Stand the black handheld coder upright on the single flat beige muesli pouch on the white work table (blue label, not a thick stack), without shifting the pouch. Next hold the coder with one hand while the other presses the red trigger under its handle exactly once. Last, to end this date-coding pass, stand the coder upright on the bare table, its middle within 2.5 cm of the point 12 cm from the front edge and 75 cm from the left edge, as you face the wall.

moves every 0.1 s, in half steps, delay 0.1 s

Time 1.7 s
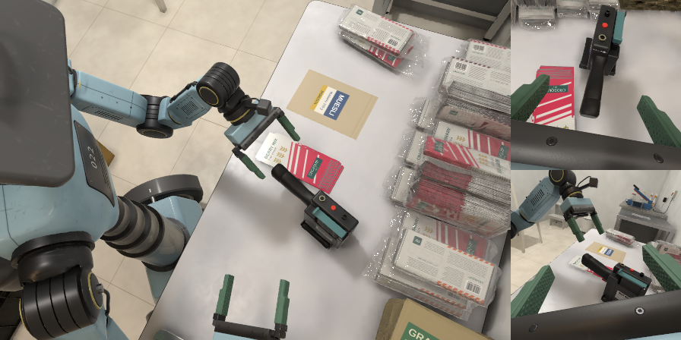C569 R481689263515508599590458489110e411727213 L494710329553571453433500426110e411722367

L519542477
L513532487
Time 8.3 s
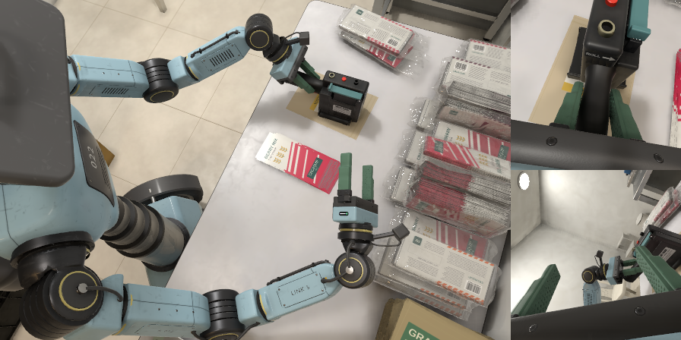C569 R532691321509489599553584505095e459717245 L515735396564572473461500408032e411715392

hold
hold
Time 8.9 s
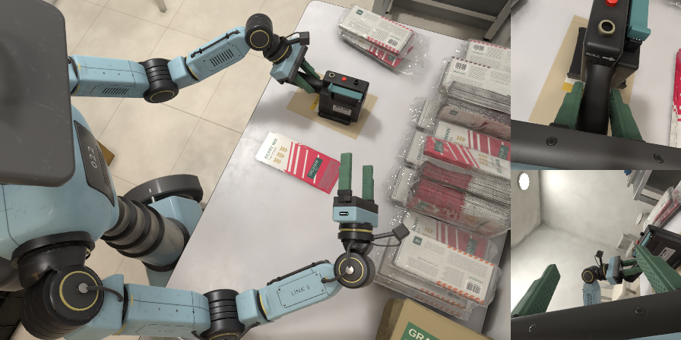C569 R532692321509489599553585505095e459717245 L515735396564572473461500408032e411715392

R492510516497502507500 L502500500502500501526
R480520538495506514500
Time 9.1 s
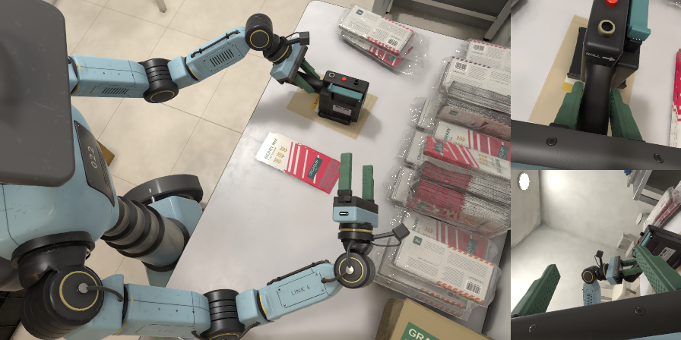C569 R532692323509490599552586504095e458718245 L515734396563573474461500408033e411715392

R471532558494508518500
R466540572493510522500
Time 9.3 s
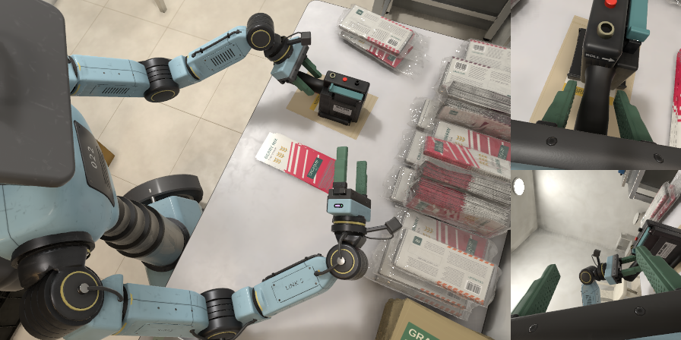C569 R529694327512492599548588501095e457719246 L516734396563573474461501408054e412715392

R463544579492512527500 L498502500
R461546579490512527500e471522525
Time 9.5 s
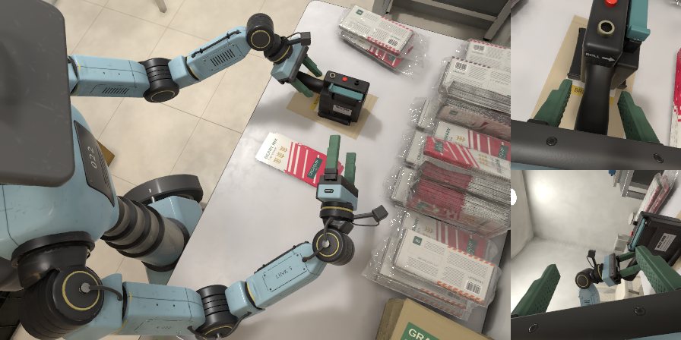C569 R524700337518497598537593496095e452723248 L515734396563573474461501408058e411715392

R463546579490512527500e475518533 L500498500
R468546580492512527500e478512538 L500494500
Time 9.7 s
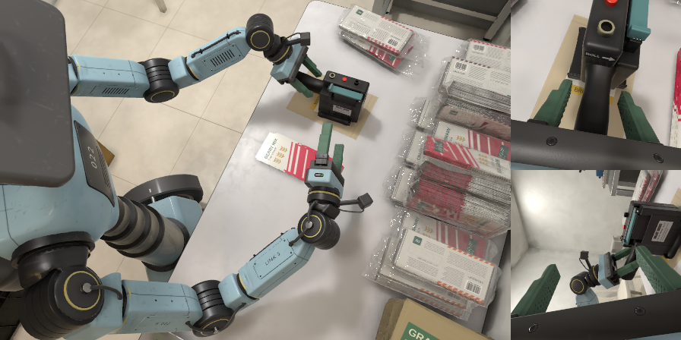C569 R520705346522503597528596491095e449725251 L515734396563573474461501408058e411715392

R470546581492512527500e480510544 L500492500
R472548581490510527500e480508554 L500494500
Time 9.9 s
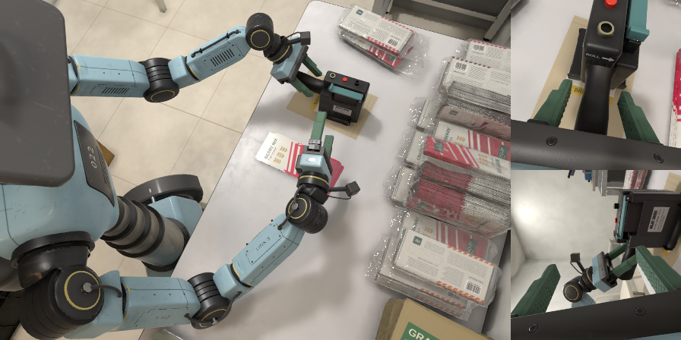C569 R518709352525507597520597488095e448725254 L515734396563573474461501408058e411715392

R474548582490510527500
R478550581490512525500 L500498500
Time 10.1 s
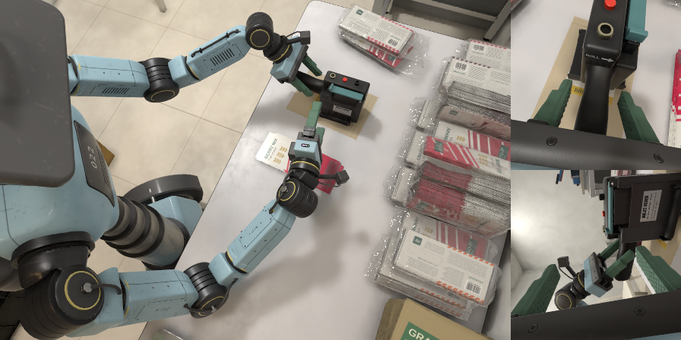C569 R515714361528513595510598484095e446726259 L515733396563573474461501408058e412715392

R484554580491510523500
R491554576494508518500
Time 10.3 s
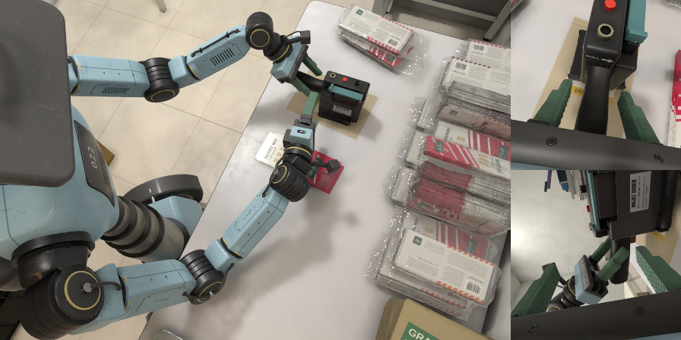C569 R512720370530519593501598480095e444726266 L515733396563573474461501408058e412715392

R501550564496506511500
R508542550497502507500
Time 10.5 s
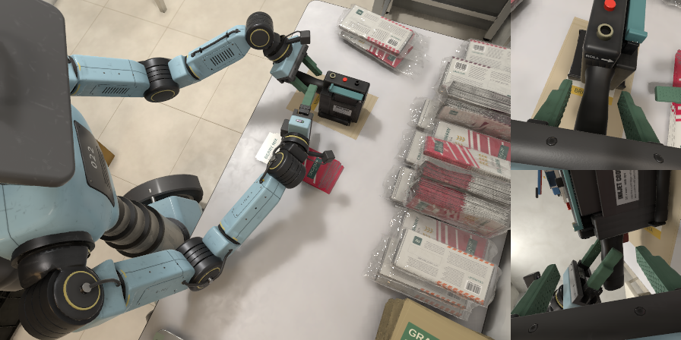C569 R512727379532523592494597478095e442724276 L515733396563573474461501408058e412715392

R510534533
R509522520
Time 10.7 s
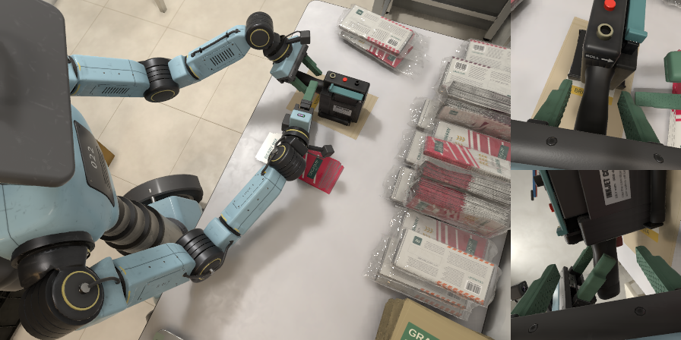C569 R513730382531523592492597478095e443723278 L515733396563573474461501408058e412715392

R505512511
hold
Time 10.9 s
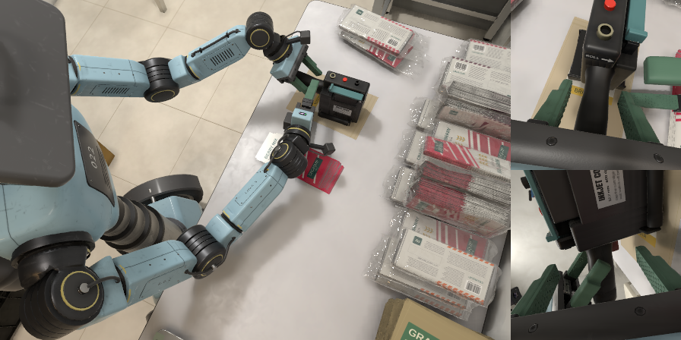C569 R514732384531524592492597478095e445721280 L515733396563573474461501408058e411715392

hold
hold
hold
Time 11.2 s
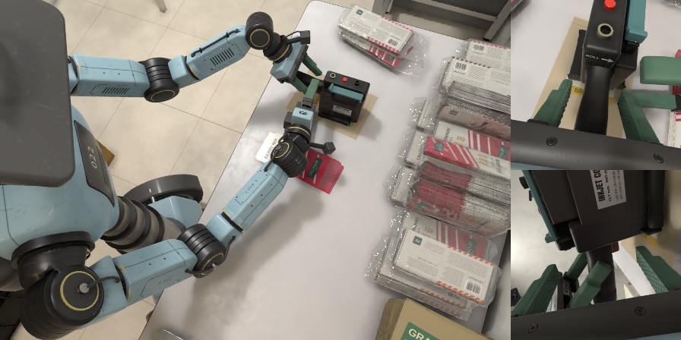C569 R514732384531524592492597478095e445721281 L515733396563573474461501408058e412715392

hold
hold
L500502502
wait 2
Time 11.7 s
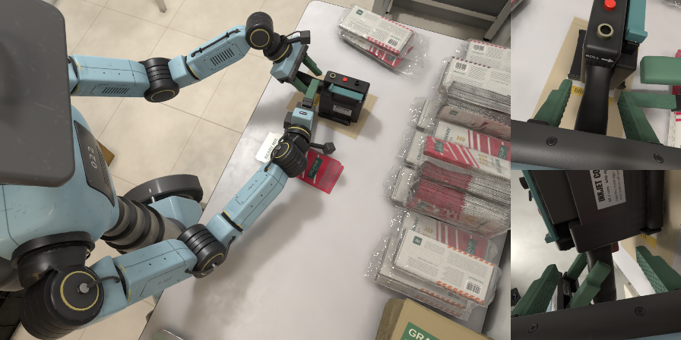C569 R514732384531524592492597478095e445721280 L515733396563573474461501408058e412715392

hold
R502502510 L500504498500500500460
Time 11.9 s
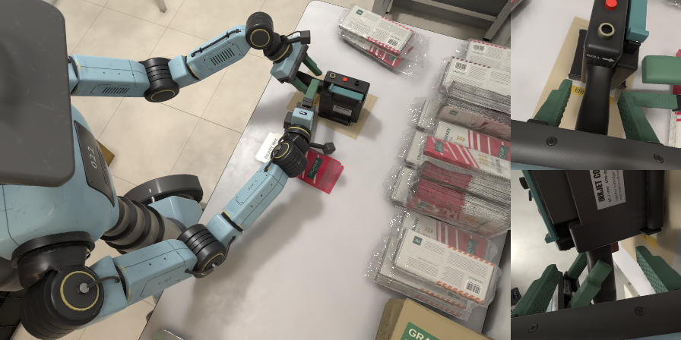C569 R514732384531524592492597478095e445721280 L515733396563573474461501408058e412715392

R505506519 L498510499500500500460
R509508529 L498508499500500500460
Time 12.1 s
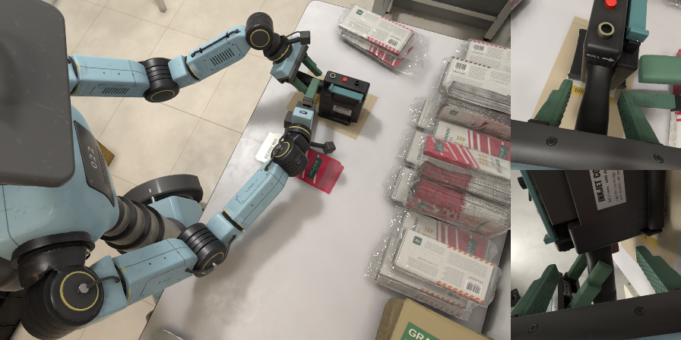C569 R514733386531524592492597478095e445720282 L515734396563573474461501408042e411715392

R512508532500498500500 L500502500500500500460
R511506537 L502500500500500500468
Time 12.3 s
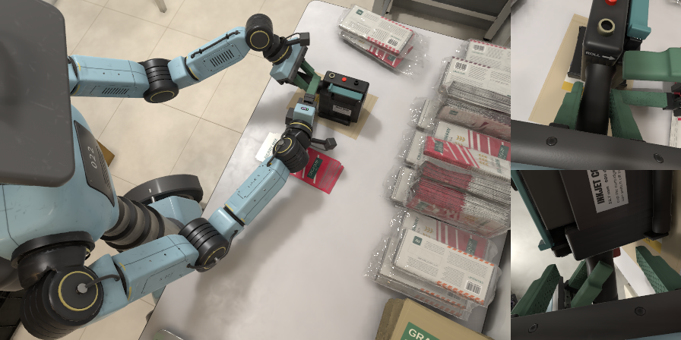C569 R515733389531524592492597478095e446719284 L515735396563573474461501408032e411715391

R511504537
R508502533
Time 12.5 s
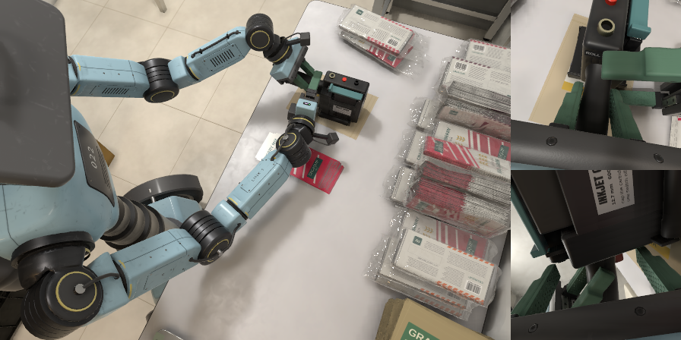C569 R516734393530524592493597478095e448715287 L515735396563573474461501408032e411715392

R508500527
R507500521
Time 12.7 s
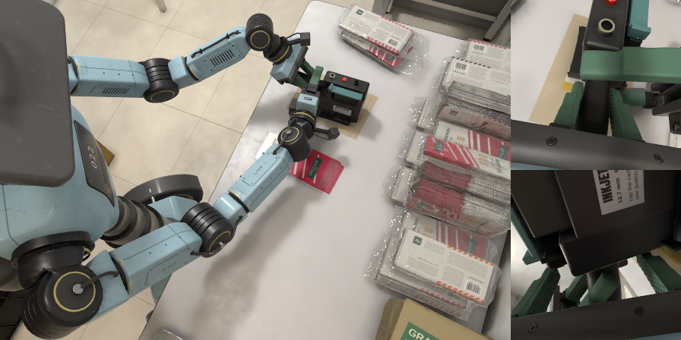C569 R518734397531524592493597478095e450710292 L515735396563574474461501408032e411715392

R506500515
hold
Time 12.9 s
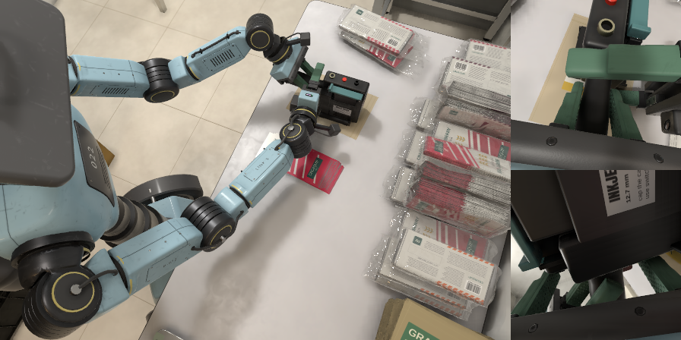C569 R518734398530524592493597478095e451708294 L515735396563574474461501408032e411715392

R500500502
hold
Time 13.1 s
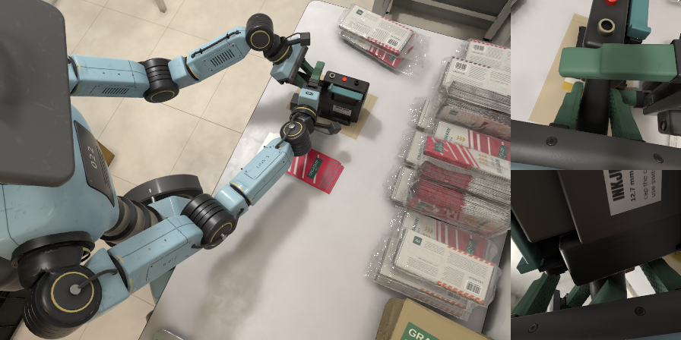C569 R518734399531524592493597478095e451708294 L515735396563573474461501408032e411715392

hold
hold
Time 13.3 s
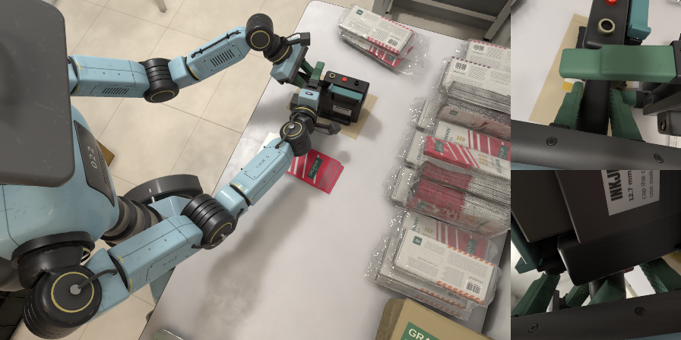C569 R518734399531524592493597477095e451708294 L515735396563574474461501408032e411715392

R502496500
R502492500
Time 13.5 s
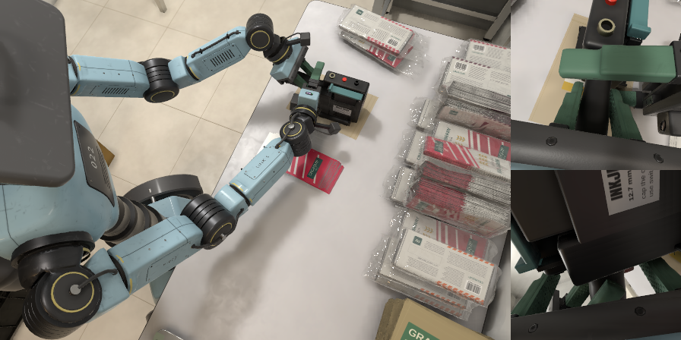C569 R518734399531524592492597477095e451708294 L515735396563574474461501408032e411715392

R502490500
R500492500
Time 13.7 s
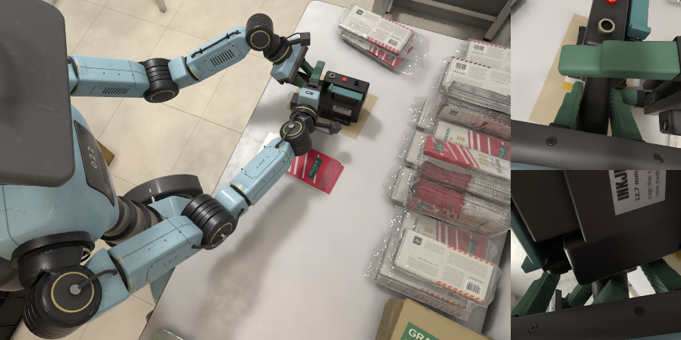C569 R518733399531524592493597477095e451708294 L515735396563574474461501408032e411715392

R500492500
R500492500
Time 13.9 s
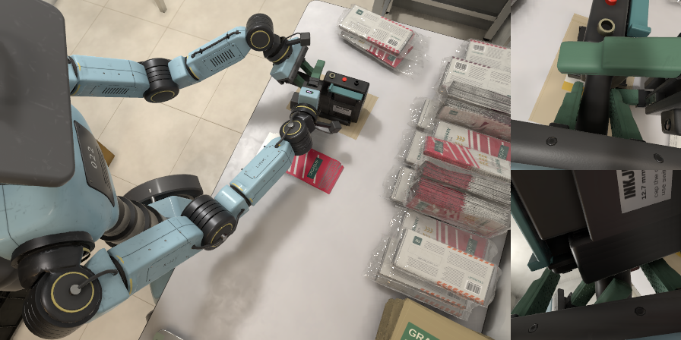C569 R518732399531524592493597477095e451708294 L515735396563574474461501408032e411715392

R500490500
R500490500
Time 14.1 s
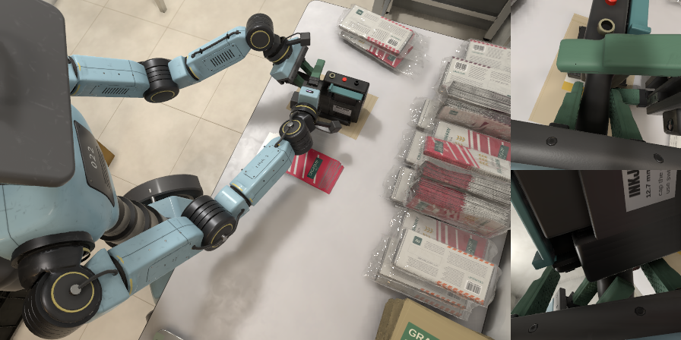C569 R518731399531524592493597477095e451708293 L515735396563574474461501408032e411715392

R500490500
R500500500 L500500500500500500500
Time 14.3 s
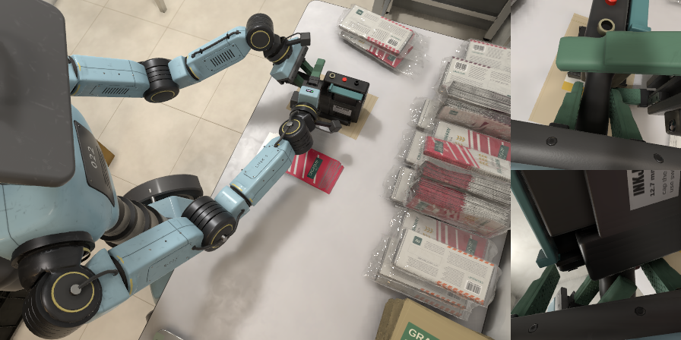C569 R518731398531524592492597477096e451708293 L515735396562574474461501408032e411715392

hold
hold
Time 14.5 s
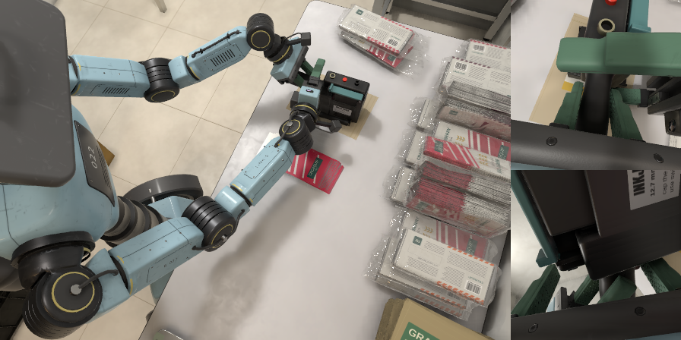C569 R518731398531524592493597477095e451708293 L515734396562574474461501408032e412715392

hold
hold
hold
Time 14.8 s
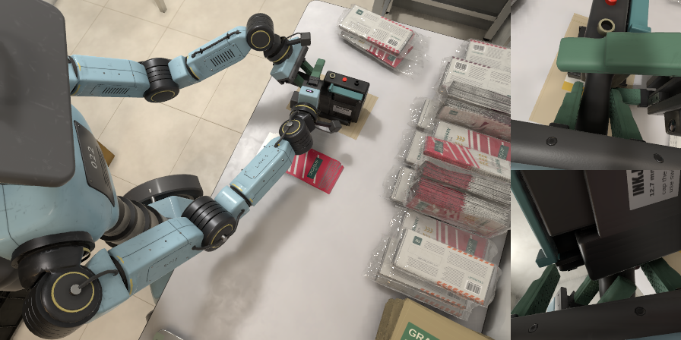C569 R518731398531524592493597477095e451708293 L515735396562574474461501408032e411715392

R500510500
R500520498
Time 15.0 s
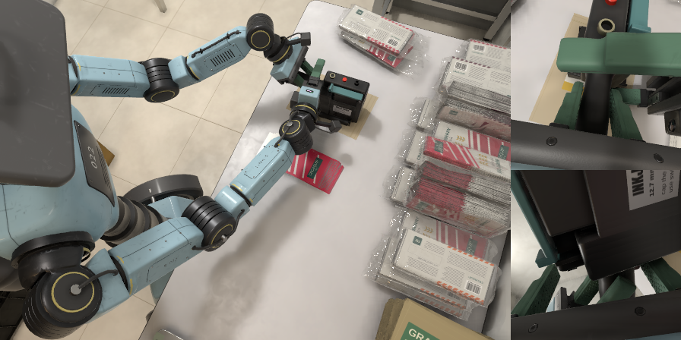C569 R518731398531524592493597477095e451708293 L515735396562574474461501408032e411715392

R497516486
R491508471
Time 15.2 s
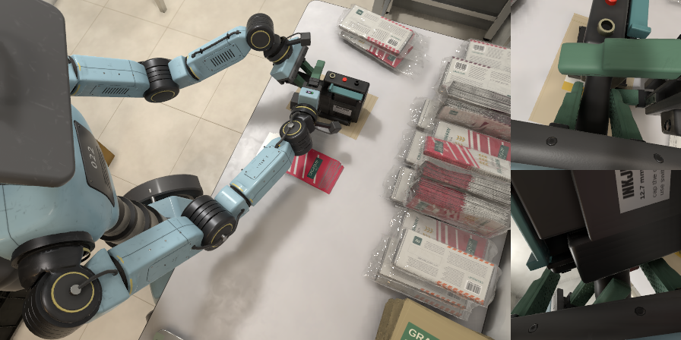C569 R518733398531524592493597478095e451709293 L515735396563574474461501408032e411715391

R486498450
R480490433
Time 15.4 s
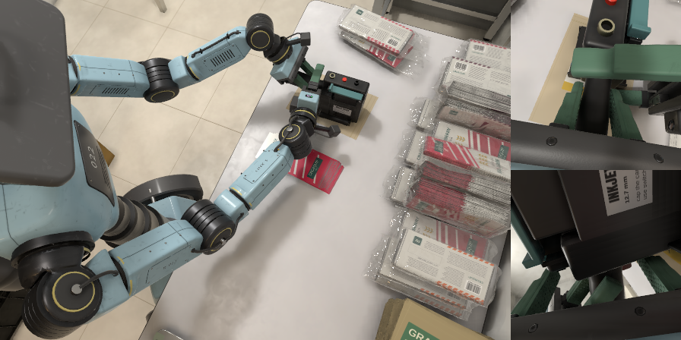C569 R517734394531524592493597478095e449714288 L515735396563574474461501408032e411715391

R477476431
R479462439
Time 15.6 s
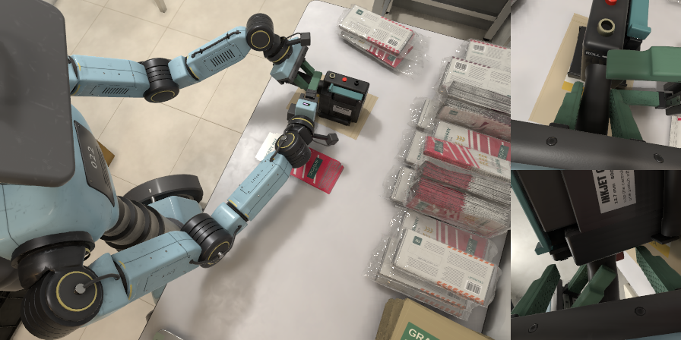C569 R515732387531524592492597477095e447720280 L515735396563574474461501408032e411715392

R487460456
R493466471
